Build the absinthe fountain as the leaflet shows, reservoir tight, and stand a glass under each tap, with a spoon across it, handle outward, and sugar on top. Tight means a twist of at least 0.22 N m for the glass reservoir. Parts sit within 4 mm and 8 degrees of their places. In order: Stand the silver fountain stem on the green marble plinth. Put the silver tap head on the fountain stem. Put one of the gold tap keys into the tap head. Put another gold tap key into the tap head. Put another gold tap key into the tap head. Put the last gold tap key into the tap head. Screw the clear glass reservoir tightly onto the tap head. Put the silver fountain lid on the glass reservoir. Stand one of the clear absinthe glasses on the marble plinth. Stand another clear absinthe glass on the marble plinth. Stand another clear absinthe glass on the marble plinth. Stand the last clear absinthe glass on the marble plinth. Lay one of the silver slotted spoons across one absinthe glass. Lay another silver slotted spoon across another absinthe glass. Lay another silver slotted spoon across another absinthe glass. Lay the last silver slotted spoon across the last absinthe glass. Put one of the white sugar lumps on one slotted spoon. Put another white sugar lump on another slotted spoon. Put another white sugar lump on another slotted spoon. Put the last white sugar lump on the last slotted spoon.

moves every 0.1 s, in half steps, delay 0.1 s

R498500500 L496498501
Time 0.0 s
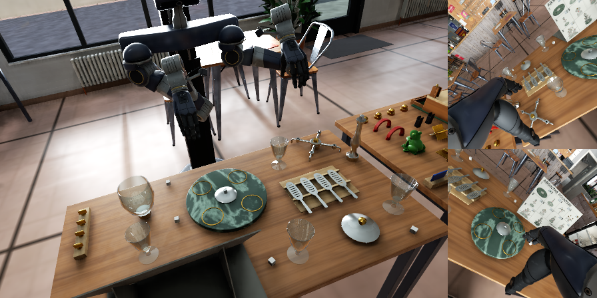C537 R456635463500600500532500405096t515488623i521606624m504606625r487607622l472604602e455649523 L550611499500600500469500595096t515512623i521394624m504394625r487393622l472396602e569621563

Lm500502500
Li498500500m500519499r500511501l500502501
R497498503 L498498502i496500500m500544485r500542494l502524507
Li495500500m501556462r502564467l506554496
Lm502543456r503552448l507562468
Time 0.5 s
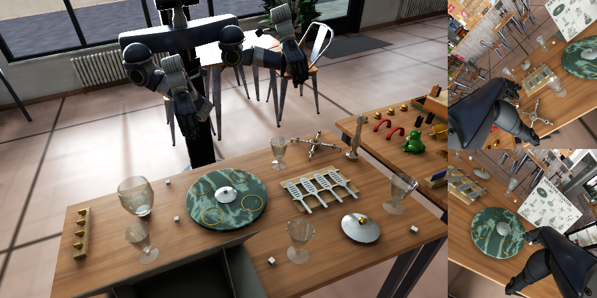C537 R456635463500600500532500405096t515488623i521606624m504606625r487607622l472604602e455649523 L550611499500600500469500595087t515512623i518395624m504426618r487421621l473409608e569621563

Li498500500m502519468r502525453l504539454
Lr501504475l501512464
Lm501501494l500500483
Lt500499500i500501500m500500495r500500497l501500495
